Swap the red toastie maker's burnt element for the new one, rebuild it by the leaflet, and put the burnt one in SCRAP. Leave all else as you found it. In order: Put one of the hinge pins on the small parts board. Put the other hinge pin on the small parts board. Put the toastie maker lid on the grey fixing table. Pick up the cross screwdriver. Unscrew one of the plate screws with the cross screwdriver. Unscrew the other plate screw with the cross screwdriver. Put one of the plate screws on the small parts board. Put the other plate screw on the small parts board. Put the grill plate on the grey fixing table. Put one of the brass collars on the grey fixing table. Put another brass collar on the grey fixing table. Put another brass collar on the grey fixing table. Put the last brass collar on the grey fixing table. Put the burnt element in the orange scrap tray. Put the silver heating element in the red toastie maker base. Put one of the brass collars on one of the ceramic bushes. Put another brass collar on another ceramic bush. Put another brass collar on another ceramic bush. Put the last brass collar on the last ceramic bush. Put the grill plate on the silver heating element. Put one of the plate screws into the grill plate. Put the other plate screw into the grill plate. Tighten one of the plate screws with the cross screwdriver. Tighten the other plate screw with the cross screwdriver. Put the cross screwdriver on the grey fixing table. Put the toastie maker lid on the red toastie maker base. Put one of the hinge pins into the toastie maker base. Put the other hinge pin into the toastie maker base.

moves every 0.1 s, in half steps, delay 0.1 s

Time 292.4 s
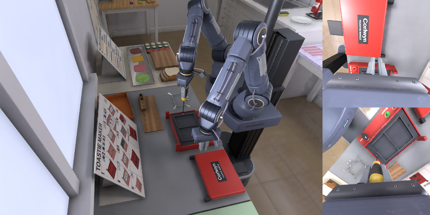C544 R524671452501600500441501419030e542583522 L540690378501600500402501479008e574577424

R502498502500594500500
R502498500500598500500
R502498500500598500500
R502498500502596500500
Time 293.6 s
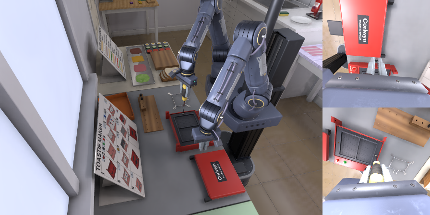C544 R524671451500600499455501589030e556577515 L540690378501600500402501479008e574577424

R502498502500596500500
R500498502500596500500
R502498502500596500500
R502498502500596500500
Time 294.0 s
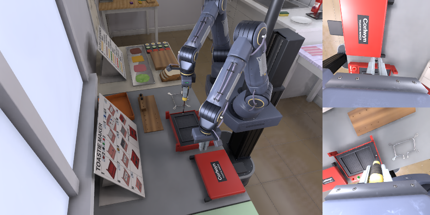C544 R524671451500600499521501598030e560576511 L540690378501600500402501479008e574577424

R502498502500596500500
R502498502500576500500
R504498503500540502500
hold
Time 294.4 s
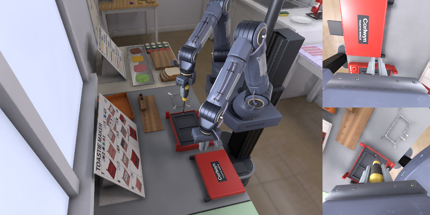C544 R524671451499600500567501574030e564576508 L540690378501600500402501479008e574577424

hold
hold
R502498502
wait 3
R502498500
hold
R500498498
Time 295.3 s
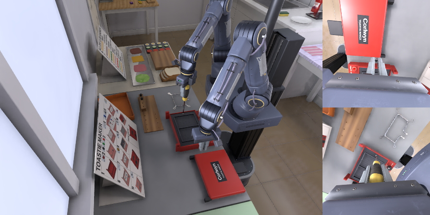C544 R524671451499600500567501574030e565576509 L540690378501600500402501479008e574577424

hold
hold
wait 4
R502500502
R502502502
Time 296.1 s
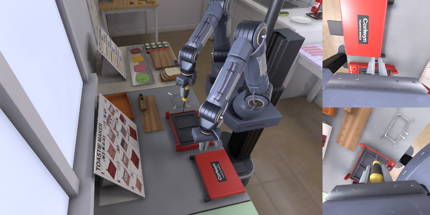C544 R524671451499600500567501574030e564576508 L540690378501600500402501479008e574577424

R502504502
R502504502
R504502503
R504502503
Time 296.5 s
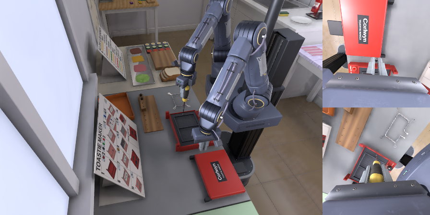C544 R524672451499600500567501574030e564576508 L540690378501600500402501479008e574577424

R502504502
R502506502
hold
R502502502
